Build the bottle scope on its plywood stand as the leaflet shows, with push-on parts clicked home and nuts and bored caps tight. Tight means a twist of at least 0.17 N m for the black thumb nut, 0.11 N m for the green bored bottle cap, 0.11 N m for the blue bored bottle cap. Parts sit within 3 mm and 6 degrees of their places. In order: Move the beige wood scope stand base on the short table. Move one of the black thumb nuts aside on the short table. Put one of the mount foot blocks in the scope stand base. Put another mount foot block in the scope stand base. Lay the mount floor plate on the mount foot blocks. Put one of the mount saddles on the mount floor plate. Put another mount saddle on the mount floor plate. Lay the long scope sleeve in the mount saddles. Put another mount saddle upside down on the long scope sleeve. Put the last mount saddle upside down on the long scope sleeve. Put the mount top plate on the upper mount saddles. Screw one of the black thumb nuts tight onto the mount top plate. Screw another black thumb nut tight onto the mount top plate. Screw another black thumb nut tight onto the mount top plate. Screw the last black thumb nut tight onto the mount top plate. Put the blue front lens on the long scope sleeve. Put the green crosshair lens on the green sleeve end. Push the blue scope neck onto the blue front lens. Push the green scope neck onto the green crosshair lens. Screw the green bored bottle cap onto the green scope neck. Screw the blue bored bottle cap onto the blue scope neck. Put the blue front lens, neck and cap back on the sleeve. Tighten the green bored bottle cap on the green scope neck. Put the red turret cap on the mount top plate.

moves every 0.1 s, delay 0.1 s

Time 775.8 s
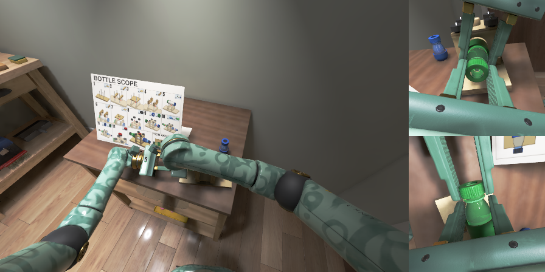C547 R478631334495592539508461592034e550589292 L474629334599509493490541409030e417610267 E503548

L501500500514500498500
L500500499510500499500
L500500499
hold
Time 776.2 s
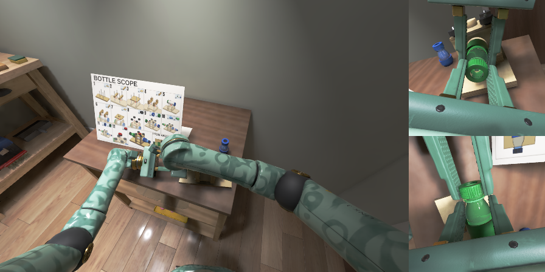C547 R478631334495592539508461592034e550589292 L474629334600508495491555417030e420611266 E503548

hold
R500500499498501500505 L500500499501500500505
R500500499498501500516
hold
R500498500
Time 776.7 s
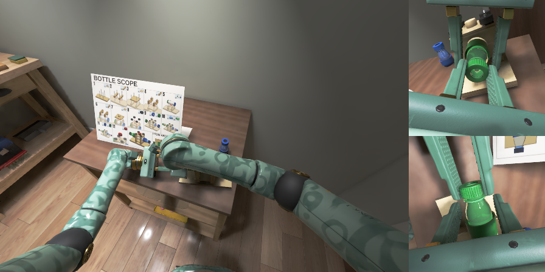C547 R478631334496592538509463592050e549589292 L474629334600508495491555417030e420611266 E503548

R500492497
R501484494
R502476491
R502470491500500500504
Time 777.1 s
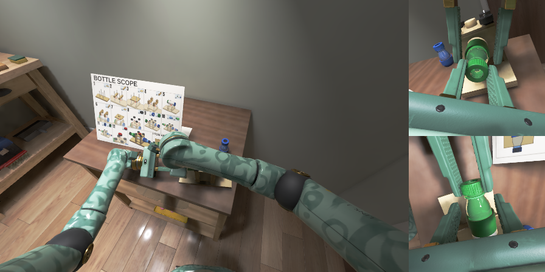C547 R478626332495593537509463592050e550588293 L474629334600508495491555417030e420611266 E503548

R505464498500503502500
R510463510500507505506
R515475531499514509500
R520490549498520513507
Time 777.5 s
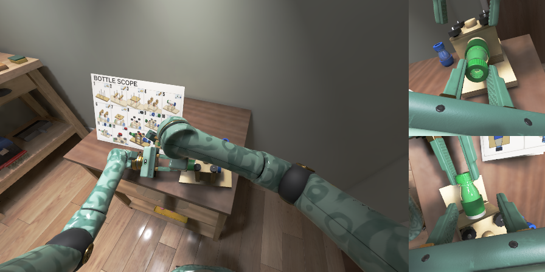C547 R481613333493592538515463592057e551585295 L474629334600508495492555417030e420611266 E503548

R527498554498523516500
R536499549499524517500
R547499531498525517500 L501499500
R556500514497525517500
